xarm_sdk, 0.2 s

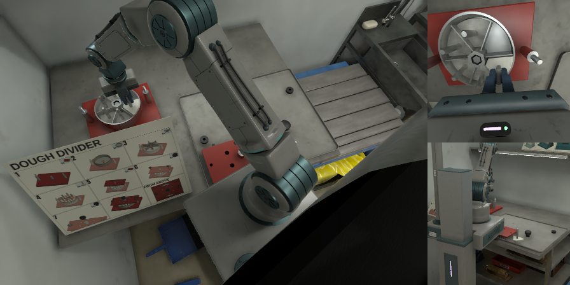R 602 218 101, 0 0 -100, -12 -99 0, 11. Base. Camera 14 224 809, 36 -24 -90, -51 -86 2
arm.set_servo_cartesian([602.4, 218.1, 101.3, -179.8, -0.2, -7.0])
arm.set_gripper_position(87)
base.move(0.0, 0.0, 0.0)

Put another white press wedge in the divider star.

arm.set_servo_cartesian([602.5, 218.2, 91.2, -179.8, -0.2, -7.0])
arm.set_gripper_position(4)
base.move(0.1, 0.0, 0.0)
